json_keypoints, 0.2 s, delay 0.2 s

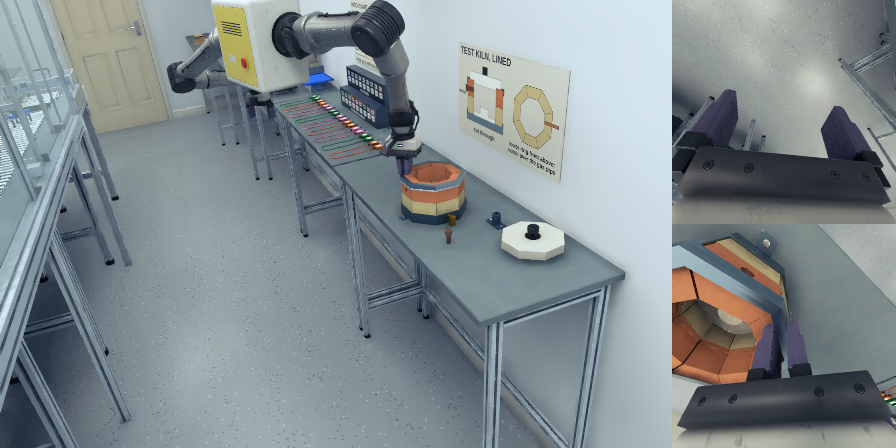R 186 -491 982, 0 -1 -100, -53 85 -1, 11. L 170 522 952, 0 0 -100, 50 -87 0, 94. Base. Camera -732 -1691 1636, 42 77 -48, 84 -53 -12
{"right": {"points": [186.1, -489.8, 1101.9, 194.4, -503.7, 982.0, 178.2, -477.6, 981.8]}, "left": {"points": [170.2, 522.3, 1071.7, 198.5, 473.0, 951.6, 141.3, 571.6, 951.8]}, "base": [0.0, 0.0, 0.000]}

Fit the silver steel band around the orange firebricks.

{"right": {"points": [185.7, -490.0, 1101.9, 197.5, -509.8, 982.1, 174.5, -472.7, 981.6]}, "left": {"points": [170.0, 522.2, 1071.7, 198.3, 472.9, 951.6, 141.1, 571.5, 951.8]}, "base": [0.1, -0.1, 0.000]}
